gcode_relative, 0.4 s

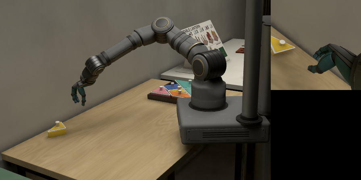R 589 -162 911, 2 -7 -100, 74 -67 7, 32, tips 12 17 105, 17 62 105, 4 62 105. Base. Camera 258 1471 1497, 5 -95 -31, -100 -4 -4

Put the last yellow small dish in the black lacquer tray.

G91 G1 X49.2 Y46.1 Z-1.6 A0.1 B0.0 C3.7 S32.3
